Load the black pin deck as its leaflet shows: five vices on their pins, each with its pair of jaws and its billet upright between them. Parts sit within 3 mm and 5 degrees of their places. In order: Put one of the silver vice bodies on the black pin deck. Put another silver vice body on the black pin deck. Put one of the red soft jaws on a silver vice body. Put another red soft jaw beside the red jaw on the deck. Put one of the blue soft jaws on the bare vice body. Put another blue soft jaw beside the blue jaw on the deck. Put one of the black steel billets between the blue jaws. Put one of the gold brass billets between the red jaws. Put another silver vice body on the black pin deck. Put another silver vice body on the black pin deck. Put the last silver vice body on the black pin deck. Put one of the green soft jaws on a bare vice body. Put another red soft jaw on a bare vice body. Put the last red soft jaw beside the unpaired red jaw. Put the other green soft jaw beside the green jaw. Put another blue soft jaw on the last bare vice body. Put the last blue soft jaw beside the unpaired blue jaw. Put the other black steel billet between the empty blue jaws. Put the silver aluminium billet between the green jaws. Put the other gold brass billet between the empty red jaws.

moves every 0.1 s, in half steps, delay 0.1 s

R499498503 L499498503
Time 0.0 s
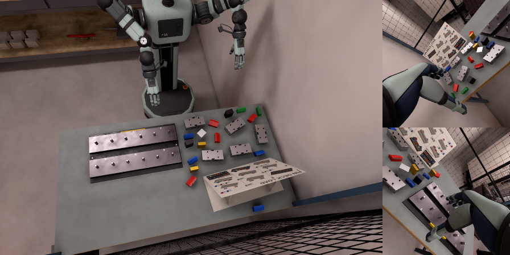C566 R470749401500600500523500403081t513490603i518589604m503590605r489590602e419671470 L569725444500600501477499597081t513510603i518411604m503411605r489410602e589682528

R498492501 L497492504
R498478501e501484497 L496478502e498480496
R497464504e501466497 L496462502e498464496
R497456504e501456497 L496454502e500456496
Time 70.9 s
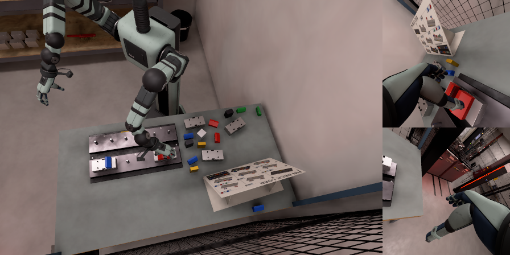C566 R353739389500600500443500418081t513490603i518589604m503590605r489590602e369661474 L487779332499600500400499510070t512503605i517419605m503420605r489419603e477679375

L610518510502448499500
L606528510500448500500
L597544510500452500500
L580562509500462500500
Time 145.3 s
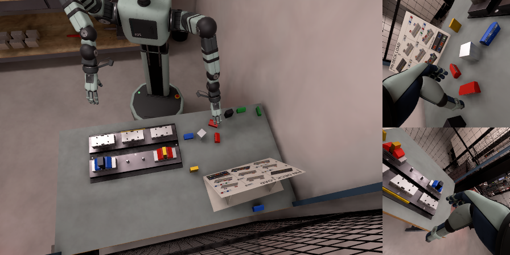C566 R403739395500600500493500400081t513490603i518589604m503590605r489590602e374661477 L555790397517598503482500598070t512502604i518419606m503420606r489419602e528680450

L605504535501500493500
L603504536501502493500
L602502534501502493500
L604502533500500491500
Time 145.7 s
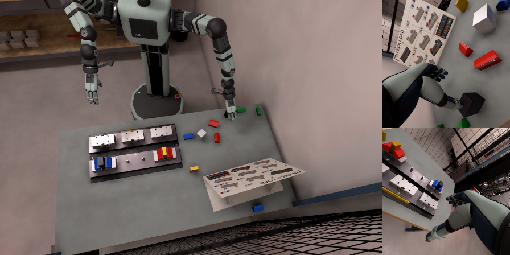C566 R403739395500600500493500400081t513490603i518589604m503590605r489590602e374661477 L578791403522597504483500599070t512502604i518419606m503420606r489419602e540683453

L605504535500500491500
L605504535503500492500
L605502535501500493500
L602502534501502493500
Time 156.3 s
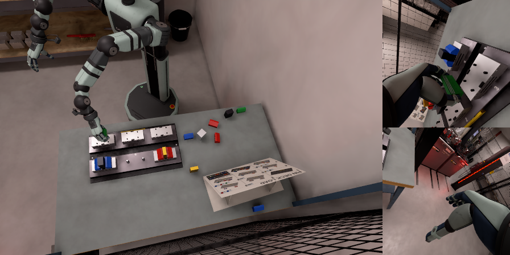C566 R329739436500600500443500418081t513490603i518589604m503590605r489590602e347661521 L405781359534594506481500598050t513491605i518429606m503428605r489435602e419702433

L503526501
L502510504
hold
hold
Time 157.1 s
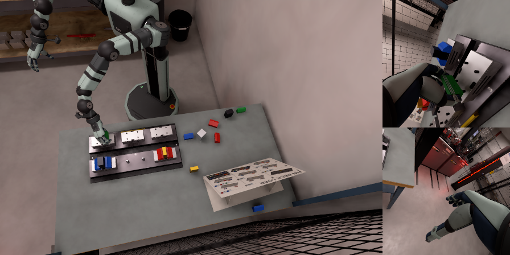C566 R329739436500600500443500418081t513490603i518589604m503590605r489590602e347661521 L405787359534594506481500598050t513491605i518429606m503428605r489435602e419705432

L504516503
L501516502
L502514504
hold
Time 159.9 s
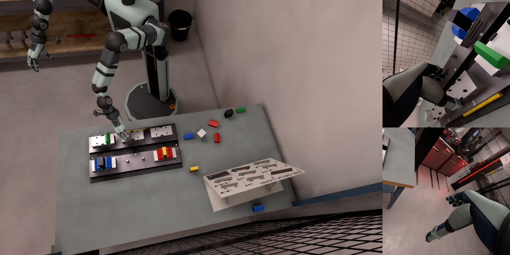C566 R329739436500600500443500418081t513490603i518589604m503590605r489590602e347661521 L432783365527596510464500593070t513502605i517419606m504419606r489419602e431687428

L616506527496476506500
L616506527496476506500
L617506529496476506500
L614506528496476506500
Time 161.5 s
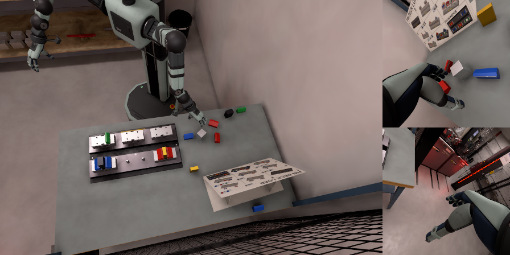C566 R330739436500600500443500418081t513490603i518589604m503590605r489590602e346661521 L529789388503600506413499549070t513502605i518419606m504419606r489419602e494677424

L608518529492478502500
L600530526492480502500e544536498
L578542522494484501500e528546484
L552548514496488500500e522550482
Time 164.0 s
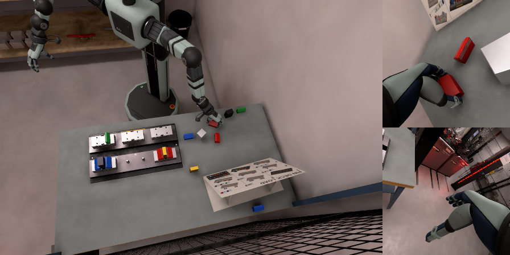C566 R330739436500600500443500418081t513490603i518589604m503590605r489590602e346661521 L555809394500600500405500530054t513494605i517427606m504427606r490428602e512697422

Lt501475497i500512500m500506499
Lt503461490i500522497m500512498
Lt503461489i499523497m500514498
L499486503t503461487i499526495m500517497r500502500
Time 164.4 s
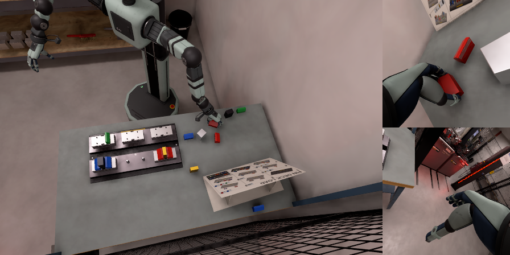C566 R330739436500600500443500418081t513490603i518589604m503590605r489590602e346661521 L555809394500600500405500530050t513489605i518427606m504426605r489430602e512697422

L496470502t503461487i499527495m500518497r500504500
L489446501500502500500
L477426498500504500500t502465489i500523496m500515497
L452418493500512500500t502471492i500519497m500512498
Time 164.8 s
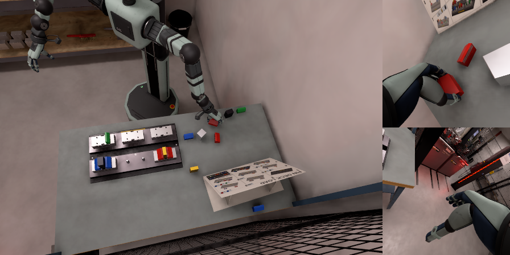C566 R330739436500600500443500418081t513490603i518589604m503590605r489590602e346661521 L553802394500600500405500531050t513490605i517428606m503427605r489433602e510692423

L428424486500518500500t501477495i500515498m500510498
L408440481500524500500t501482497i500512499m500508499
L399458476500526500500t500485498i500510500m500507499
L394472475500526500500t500487499i500508500e452472502
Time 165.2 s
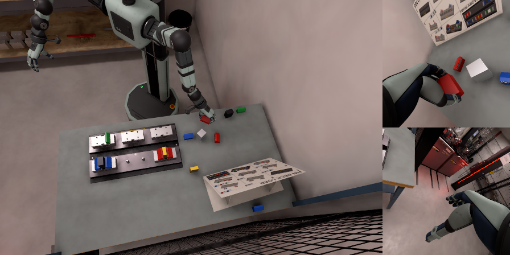C566 R329739436500600500443500418081t513490603i518589604m503590605r489590602e346661521 L537788390500600500410500544051t513491604i517428605m503427605r489434602e499678426

L392482475500526500500t500486499i500509500
L393490477500528500500t501478497i500513499m500509499
L391494478500528500500t502466492i500520498m500513498
L387494475498528501500t503459487i500524496m500515497
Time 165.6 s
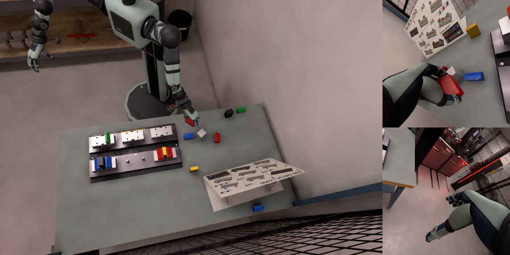C566 R330739436500600500443500418081t513490603i518589604m503590605r489590602e346661521 L515785385500600500421500561051t513491605i517428605m503428605r489434602e488673426

L387492475498528501500
L388494477500528500500i499525496m501516497r500501500
L390494476500528500500t503463489i499523496
L392494475500526500500t502468492i499520497m500513498
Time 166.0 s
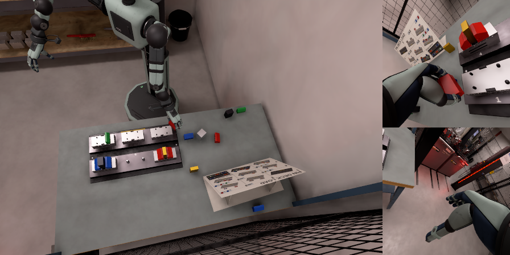C566 R330739436500600500443500418081t513490603i518589604m503590605r489590602e347661521 L491785379500600500435500576050t513490605i518428605m504428605r489434602e475672424

L390494476500528500500t501475494i500516498m500511498
L387494475498528501500t500480497i500513499m500509499
L390494476499528503500t500485498i500510499m500508499
L392492475501528502500t500486498i500509499
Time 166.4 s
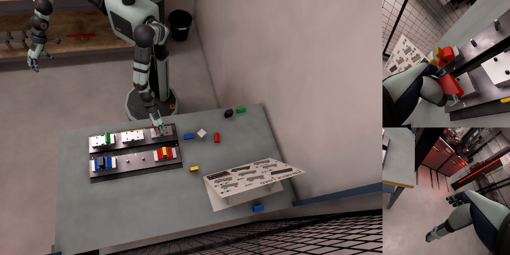C566 R330739436500600500443500418081t513490603i518589604m503590605r489590602e347661521 L468784373500600499451501587051t513491605i518428605m504428605r489435602e463673425

L392492475500528500500t501484498
L392494475500528500500t501477496i499513499m500510498
L397496477498526501500t502467493i499519498m500513498
L410498480498522501500t503464490i499521497m500514497
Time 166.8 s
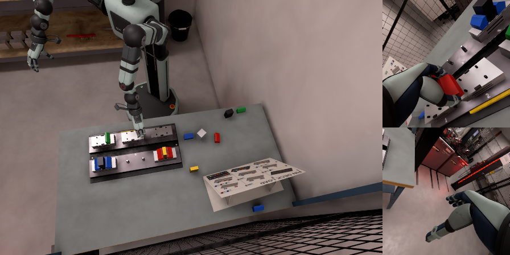C566 R329739436500600500443500418081t513490603i518589604m503590605r489590602e347661521 L445783368500600500470500595051t513492604i517429605m503428605r489435602e452675426

L430502485500518500500r500501500
L458508492500512500500t502465491
L483512497t502468492i500520498m501513498
L496508500t501471493i500518498m501512498
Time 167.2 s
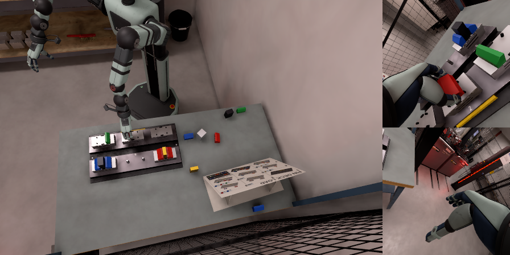C566 R329739436500600500443500418081t513490603i518589604m503590605r489590602e347661521 L432785365500600500481500598050t513491605i517428605m503428605r489435602e446678426

Lt501475496i500515499m501510499
Lt501479497i500513499m500509499
Lt500481497i500512499
Lt500482497i500511499
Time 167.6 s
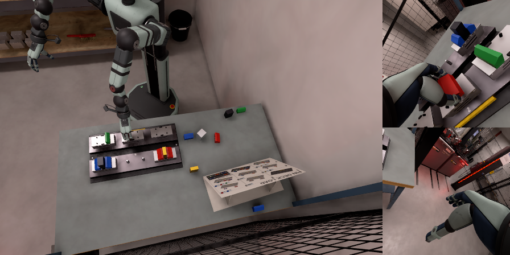C566 R329739436500600500443500418081t513490603i518589604m503590605r489590602e347661521 L431786364500600500481500598051t513491605i517428605m503428606r489436602e445679425

Lt501479497i500513499
Lt502471494i500517498m501512498
L504498503t502468492i499519497m501513497
Lt502467492
hold
Lt502468493
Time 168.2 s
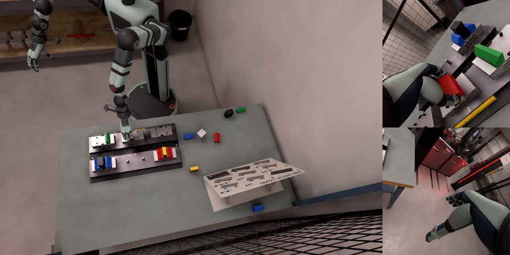C566 R329739436500600500443500418081t513490603i518589604m503590605r489590602e347661521 L432786364500600500481500598050t513491604i517429605m504428605r489436602e445679425

L501498502t502470493i500517498m500512498
Lt502474495i500515499m500510498
Lt501477496i500513499
Lt501478497i500512499m500509499
Lt501479497
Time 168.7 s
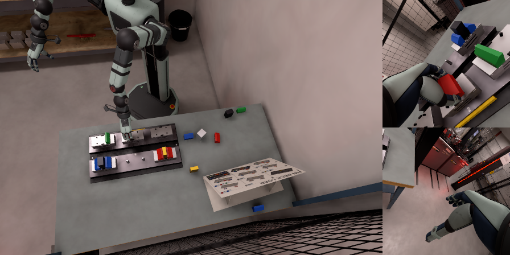C566 R329739436500600500443500418081t513490603i518589604m503590605r489590602e347661521 L432786364500600500481500598051t513491605i518429605m504428605r489436602e445679425

hold
L501500502t502476496i499514499m500510498
L501502502501502497500t502472494i499516498m500511498
L498506501503502496500t503468493i499518498m500512498
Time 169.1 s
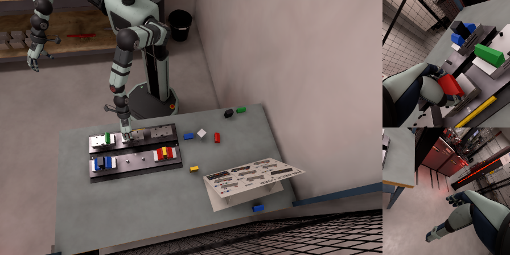C566 R329739436500600500443500418081t513490603i518589604m503590605r489590602e347661521 L432786364500600500481500598051t513492604i518429605m504428606r489436602e445680425

L497508499503500496500t503467492i500519498m500513498
L497510499503500496500
L500512500t502469493
L501514502
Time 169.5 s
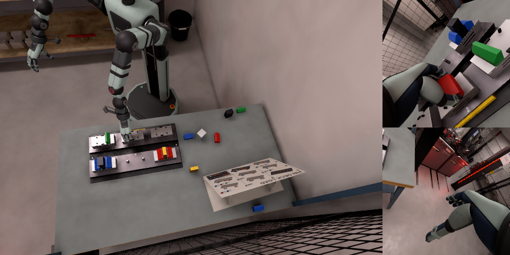C566 R329739436500600500443500418081t513490603i518589604m503590605r489590602e347661521 L431789364503600502481498598050t513491604i518428605m504428606r489436602e443682424

L501514502t502472494i499517498m500512498
L502510504t501474495i499516498m500511498
L502504504t501476495i499515498m500510498
Lt501476496i500514499
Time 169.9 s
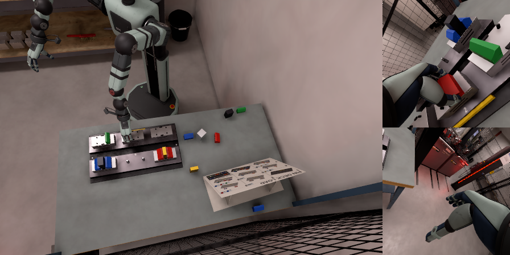C566 R329739436500600500443500418081t513490603i518589604m503590605r489590602e347661521 L431791364503600502481498598050t513491605i517429605m504428606r489436602e443684423

Lt501477496
hold
L501502502t500487499i500508500m500505500
L501500502t500499500i500501500m500501500
Lt500501500i500499500m500499500r500499500
hold
L501494502t500501500i500499500m500499500r500498500
L501482502i500499500m500499500r500498500
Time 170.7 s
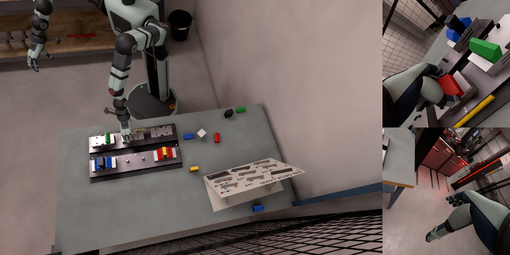C566 R329739436500600500443500418081t513490603i518589604m503590605r489590602e347661521 L431791364503600502481498598054t513494604i518427605m503427606r489435602e443684423

L506466504t500504500i500495500m500495500r500494500
L518448505t500509500i500492500m500492500r500488500
L540444505498502501500t500509500i500492500m500492500r500486500
L572460505t500505500i500496500m500496500
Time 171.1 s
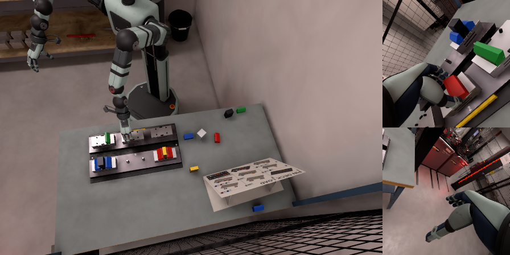C566 R329739436500600500443500418081t513490603i518589604m503590605r489590602e347661521 L433785364503600502481498598062t513497605i518422605m503422606r489429603e445679425

L599482507500504500500
L613502507500504500500i500501500m500501500
L615512508500504500500
L615514508500504500500i500501500
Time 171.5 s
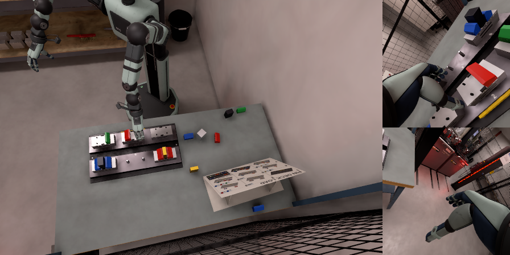C566 R329739437500600500443500418081t513490603i518589604m503590605r489590602e346661521 L451780365503600502484499599072t513503605i518418605m503418606r489419602e458672426

L616514509498504501500
L616516509499506503500
L614516508
L614514508500504500500
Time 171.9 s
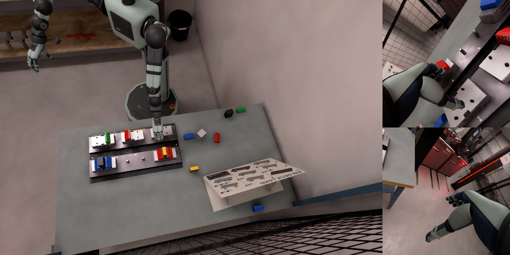C566 R329739436500600500443500418081t513490603i518589604m503590605r489590602e346661521 L475784366502600501487499599071t513502605i518419605m503419606r489419602e477673424

L614514508498504501500
L614514508498504501500
L612514509498504501500
L614514510500506500500
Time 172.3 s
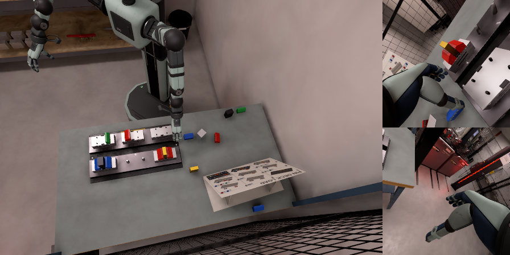C566 R330739436500600500443500418081t513490603i518589604m503590605r489590602e346661521 L499787368501600501490499599071t513502605i518419605m503419606r489419602e494676425

L614514510
L613514511498504501500e543540497
L614514510498504501500
L614514508500504500500
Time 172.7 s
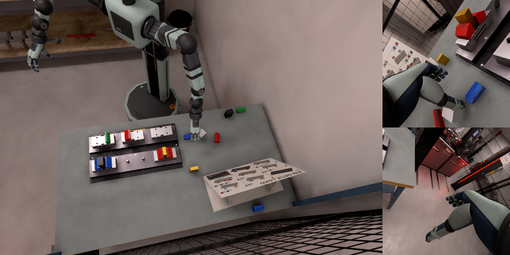C566 R330739436500600500443500418081t513490603i518589604m503590605r489590602e346661521 L523791369500600501493499600071t513502605i518419605m503419606r489419602e506683426

L612514509498504501500
L613518511498504501500
L598524509498504501500e548570507
L575532507e538570506
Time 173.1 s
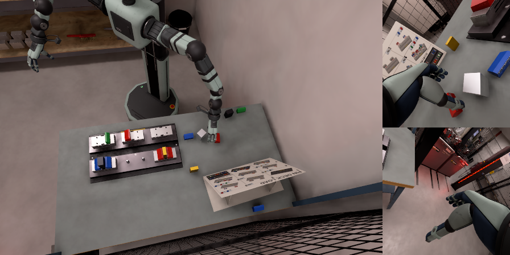C566 R330739436500600500443500418081t513490603i518589604m503590605r489590602e346661521 L547794370500600500497500600071t513502605i518419605m503419606r489419602e518694428

L550536506
L524530504
L508518503
hold
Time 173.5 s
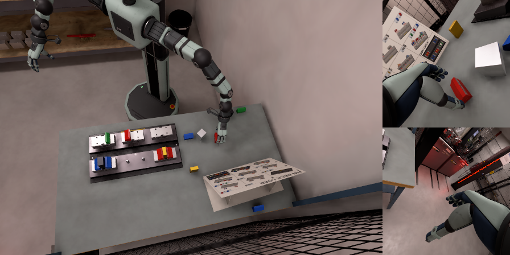C566 R330739436500600500443500418081t513490603i518589604m503590605r489590602e346661521 L559801371499600500498500600071t513502605i518419605m503419606r489419602e525706429

L499500503
hold
hold
hold
hold
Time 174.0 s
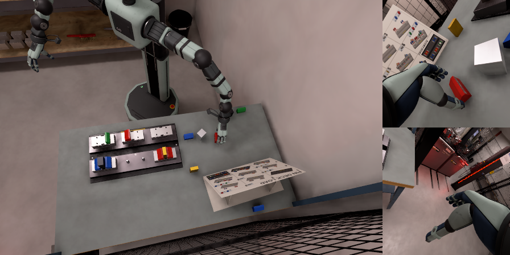C566 R330739436500600500443500418081t513490603i518589604m503590605r489590602e346661521 L559803371500600500498500600071t513502605i518419605m503419606r489419602e525708429

L497498504500502500500
hold
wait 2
L499504503
L497512504
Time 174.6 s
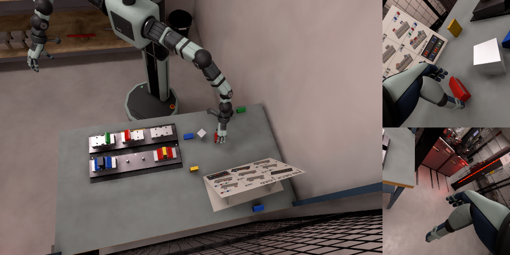C566 R330739436500600500443500418081t513490603i518589604m503590605r489590602e346661521 L559803371500600500499500600071t513502605i518419605m503419606r489419602e525708429

L498522505
L500528504t500499500i500501500m500501500r500501500
L500524504t500495500i500505500m500505500r500504500
L499516503t500492500i500508500m500508500r500508500
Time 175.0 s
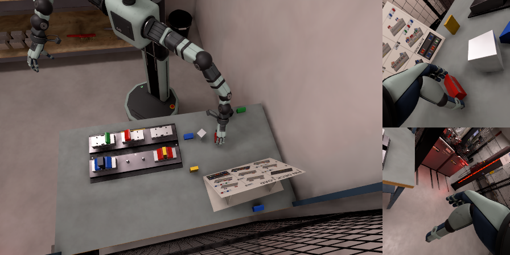C566 R330739436500600500443500418081t513490603i518589604m503590605r489590602e346661521 L559808371500600500499500600070t513502605i518420605m503420606r489419602e527711430

L499506503t500489500i500510500m500510500r500510500
Lt500499500i499500500m500500499r500506500
Lt500489500i500506500m500503500r500505500
Lt501474496i500514499m500507499
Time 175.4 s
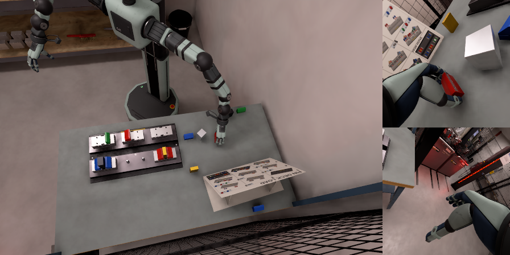C566 R330739436500600500443500418081t513490603i518589604m503590605r489590602e346661521 L559810371500600500499500600056t513495605i517427606m503426605r489429602e527713431

Lt503459489i500524496m500513498
L499494503t503460488i499524496m500513498
L499484503t504459486i499528494m500516497r500502500
L496470502r500504500
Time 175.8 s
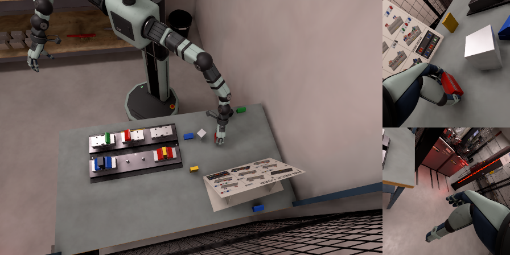C566 R330739436500600500443500418081t513490603i518589604m503590605r489590602e346661521 L559809372500600500498500600050t513490605i517428605m503427605r489431602e527713430

L487446502t503463489i500525496m500515497
L475424503500498500500t502469492i500521497m501513498
L447416502t501476495i500517498m501510498
L422424501500496500500t500482497i500513499m500508499
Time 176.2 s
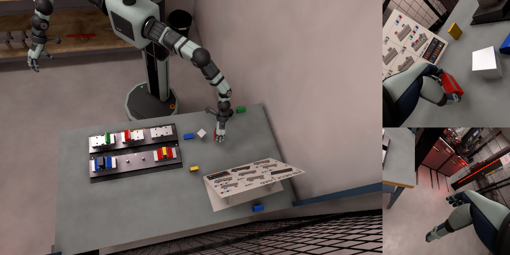C566 R330739436500600500443500418081t513490603i518589604m503590605r489590602e346661521 L556798371500600500498500600050t513490605i518428605m503427605r489434602e523704428

L403440499500496500500t500487498i500511499m500507499
L394456497500496500500t500489499i500509500m500506500e431428492
L390472499500496500500t501484498i499511499m500507499e435442494
L388482500500496500500t502475496i499516499m500509499
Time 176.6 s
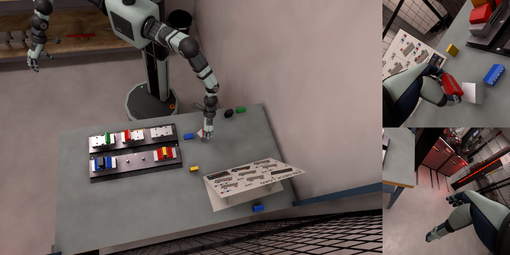C566 R329739436500600500443500418081t513490603i518589604m503590605r489590602e346661521 L535787370500600499495501600051t513492605i518429605m504428605r489435602e508686425

L387488498503494501500t503463490i499522496m500512497
L385492497t504460488i500524495m500513497
L385492497500496500500t504460488i500525495m500514497r500501500
L387494498500496500500t503462489i500524496
